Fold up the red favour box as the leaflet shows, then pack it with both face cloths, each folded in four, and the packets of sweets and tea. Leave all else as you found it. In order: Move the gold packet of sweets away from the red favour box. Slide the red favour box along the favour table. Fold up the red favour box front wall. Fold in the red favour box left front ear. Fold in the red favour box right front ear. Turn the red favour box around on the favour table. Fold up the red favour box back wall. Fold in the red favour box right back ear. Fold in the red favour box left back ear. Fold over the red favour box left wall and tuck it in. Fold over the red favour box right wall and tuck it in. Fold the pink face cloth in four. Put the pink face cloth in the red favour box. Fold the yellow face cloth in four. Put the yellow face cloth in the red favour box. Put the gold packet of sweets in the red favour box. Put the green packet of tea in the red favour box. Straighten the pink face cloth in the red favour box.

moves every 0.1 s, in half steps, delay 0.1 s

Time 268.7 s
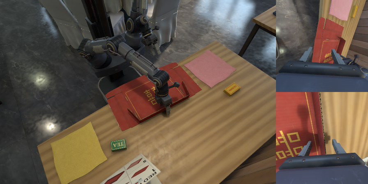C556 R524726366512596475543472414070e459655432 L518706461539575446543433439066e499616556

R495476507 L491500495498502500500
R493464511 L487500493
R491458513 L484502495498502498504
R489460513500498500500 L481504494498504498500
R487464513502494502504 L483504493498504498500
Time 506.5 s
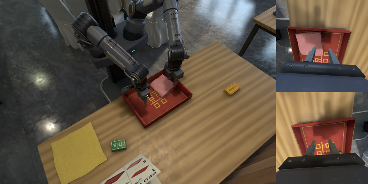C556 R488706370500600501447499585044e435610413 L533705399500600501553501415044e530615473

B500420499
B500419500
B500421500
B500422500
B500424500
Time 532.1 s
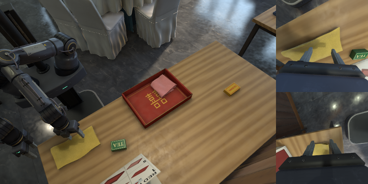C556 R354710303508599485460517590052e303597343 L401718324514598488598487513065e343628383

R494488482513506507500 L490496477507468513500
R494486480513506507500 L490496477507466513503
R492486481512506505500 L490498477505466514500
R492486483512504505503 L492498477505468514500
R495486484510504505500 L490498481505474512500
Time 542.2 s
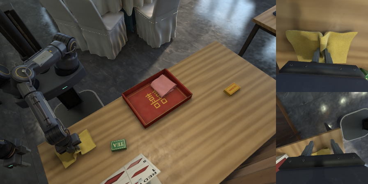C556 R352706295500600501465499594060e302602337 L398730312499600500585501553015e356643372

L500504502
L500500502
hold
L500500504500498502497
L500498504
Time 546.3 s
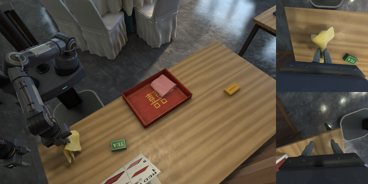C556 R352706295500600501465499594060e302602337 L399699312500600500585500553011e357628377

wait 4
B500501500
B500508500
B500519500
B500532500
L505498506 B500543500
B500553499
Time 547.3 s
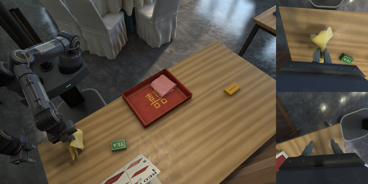C556 R359706300501600501465499594060e308602341 L406699317500600500585500553011e363628381

B500560499
B500566499
B500570500
B500571499
B500566500
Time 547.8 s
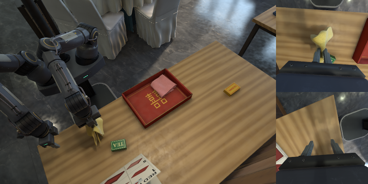C556 R386706319500600501466499594060e333602358 L433699336499600500585501553011e388628399

B500563499
B500556500
B500548500
B500537500
B500526500
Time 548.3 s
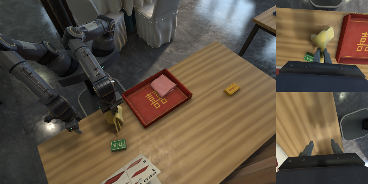C556 R409706335500600501466499594060e358602376 L457699352499600500585501553011e413628416

B500513500
hold
R496500500
hold
hold
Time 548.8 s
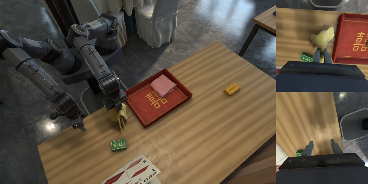C556 R413706338500600501466499594060e364602380 L460699354500600500585500552011e419628420

hold
hold
hold
hold
hold
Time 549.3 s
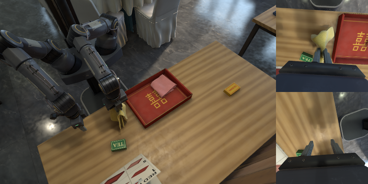C556 R413706338500600501466499594060e364602380 L460699355500600500585500553011e419628420

hold
hold
hold
hold
hold
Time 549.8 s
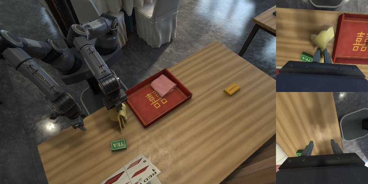C556 R413706338500600501466499594060e364602380 L460699355500600500585500553011e419628420

hold
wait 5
L499500508496500504500
L497504514493498511500
L498504522489496517500
L499506528488496521500
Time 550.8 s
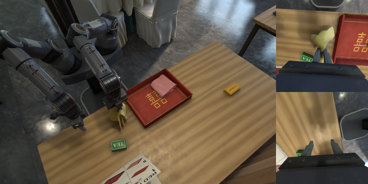C556 R413706338500600501466499594060e364602380 L460699356496600498585504553011e419626421

L503506530486498521500
L505508530486498519500
L511508529488498519500
L515510529489498517500
L519508528489500517500e530486503
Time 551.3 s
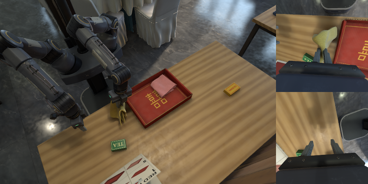C556 R413706338500600501466499594060e364602380 L461702362479597486581525553011e423618425

L519508528489500515500
L523506528491500513500
L527508528493500511500
L531508527
L533508527497500506500
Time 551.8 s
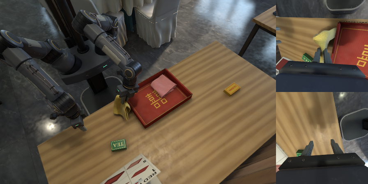C556 R413706338500600501466499594060e364602380 L466704369468592479577539551011e431614426

L532506525
L533506527496500504500
L530508523496500504500e528506495
L530510521497500506500
L530514519496500504500
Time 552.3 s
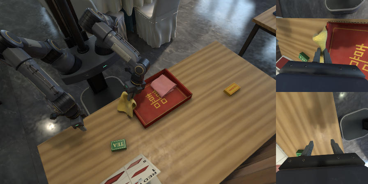C556 R413706338500600501466499594060e364602380 L474706375464590476575543550011e439613426

L528516520496500504500
L526518520496500504500
L526518518496500504500
L526518518496500504500
L524518518498500504500
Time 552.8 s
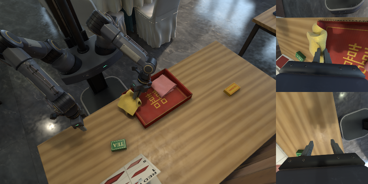C556 R413706338500600501466499594060e364602380 L482711379460588474573548548011e448615425

L524518516498500504500
L524518516e525520492
L524516518498500502500e526518494
L524516520496500502500e528516495
L522516518496500504500
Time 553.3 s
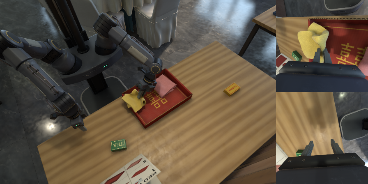C556 R413706338500600501466499594060e364602380 L488716383457586473572551547011e455619424

L522516518
L520516516
L517516513498500502500
L513518513
L511518513
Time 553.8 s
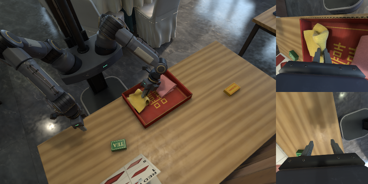C556 R413706338500600501466499594060e364602380 L493720387455585471571553546011e461622424

L509518511
L511520509498500502500
L509518507
L507514507
hold
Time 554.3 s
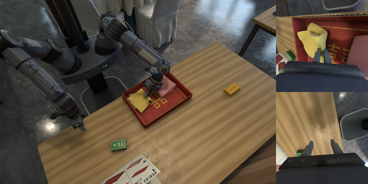C556 R413706338500600501466499594060e364602380 L496726389454584470570555546011e466625423

hold
L500500502
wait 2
L504500502
L508500503
L510500503502500498500
L510500503
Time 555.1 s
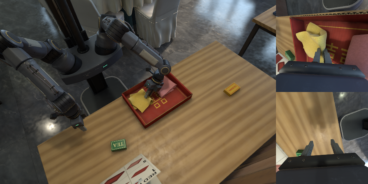C556 R413706338500600501466499594060e364602380 L497726389454584470570555546011e467626423

L508500503502500498500
L508500503e499512494
Le497510494
hold
hold
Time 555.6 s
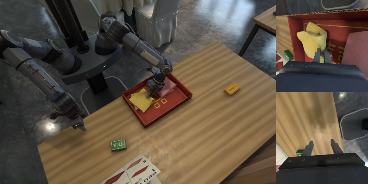C556 R413706338500600501466499594060e364602380 L499727390455584471570554547011e467628423

hold
L498498500500500498496
L498496498500500498515
L496494498500500500509
L494494497500500500519
L494494497
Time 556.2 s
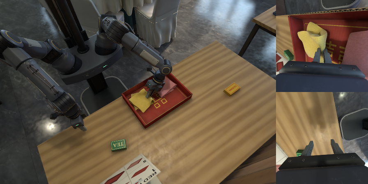C556 R413706338500600501466499594060e364602380 L499726389455585471571553546012e467627423

L494492497500500500505
L502486504
L509480509500500500513
L515476511
L515474511500500500514
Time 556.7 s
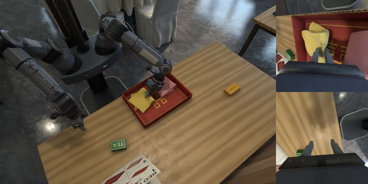C556 R413706338500600501466499594060e364602380 L499723389455585471571553547020e466625423

L513472511
L513470511500500498500
L509468507505500490500
L509464505512500481504
L504464504516500476500e443484491
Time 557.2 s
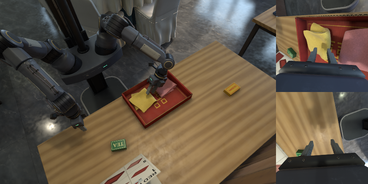C556 R413706338500600501466499594060e364602380 L503717391457586472572551547034e466621426

L505466506518500476500
L505468508516500476500
L507468507516500476500
L505478506511500483500
L500490504503500494505
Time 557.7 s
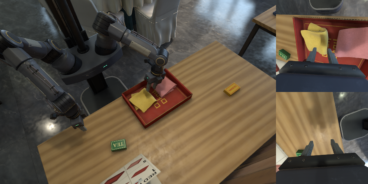C556 R413706338500600501466499594060e364602380 L504708392477596485580528553038e452617425

L500498504500500500500
L500500502
hold
L500500502500500500497
L500498502
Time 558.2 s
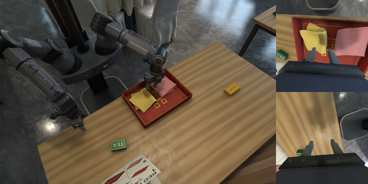C556 R413706338500600501466499594060e364602380 L504707392479597487581525553043e450616425

hold
hold
L498502502500508498503
L496504500502518496507
L494506501501528492500e489508493
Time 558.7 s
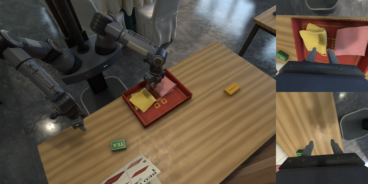C556 R413706338500600501466499594060e364602380 L504707392480597488583524551041e450616425

L494506499501534490505
L494506499501536490500
L496508498501536490504
L496510498501536490500
L496510500501536490504e485510493
